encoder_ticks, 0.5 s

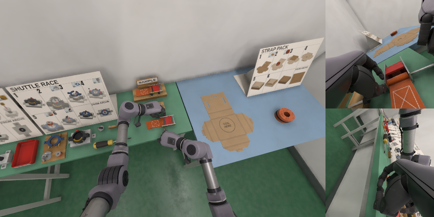R joints -15 -2 108 -137 58 81, 406 -63 4, 55 1 -84, 22 96 16, 3, tips 15 33 108, 22 57 110, 5 45 63, -12 42 56, -28 39 51. L joints 30 -8 49 -126 75 93, 538 -65 23, -3 -40 -92, -18 90 -39, 4, tips 15 -33 125, 22 -60 125, 5 -43 74, -11 -40 66, -27 -38 60. Torso joints 498. Base. Head -11 63. Camera 222 -12 741, 45 -9 -89, -19 -98 0
1878,2028,3274,488,2705,2973,3,15,33,108,22,57,110,5,45,63,-12,42,56,-28,39,51,2390,1953,2605,619,2905,3102,4,15,-33,125,22,-60,125,5,-43,74,-11,-40,66,-27,-38,60,498,0,0,2048,1925,2764

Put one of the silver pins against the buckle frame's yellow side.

1889,2029,3268,486,2708,2976,0,17,39,106,22,51,107,5,45,63,-11,41,57,-27,39,52,2391,1953,2604,619,2905,3101,4,15,-33,125,21,-60,125,5,-43,75,-11,-40,66,-27,-38,60,498,0,0,2048,1925,2764
